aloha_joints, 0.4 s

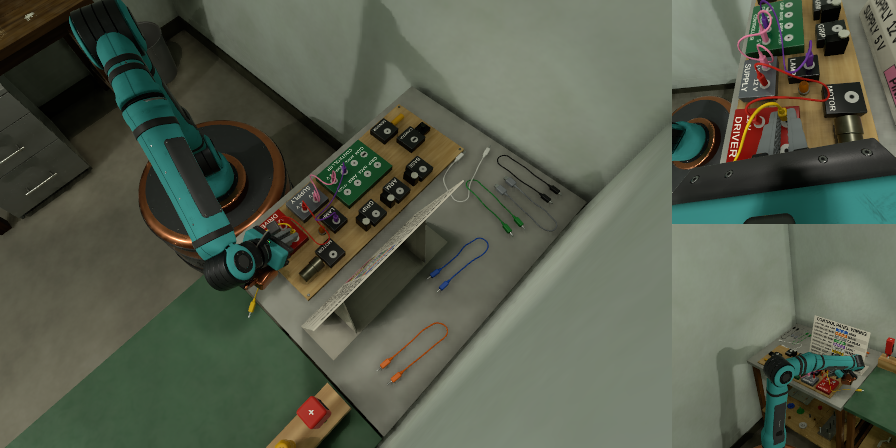R joints 5 5 113 42 89 52, 602 102 63, -28 69 -67, 93 37 -1, 11. Camera 1059 23 1019, -39 18 -90, 55 84 -7
[0.085, 0.091, 1.975, 0.726, 1.547, 0.913, 0.10]

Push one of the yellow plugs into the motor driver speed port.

[0.086, 0.099, 1.982, 0.726, 1.544, 0.909, 0.00]
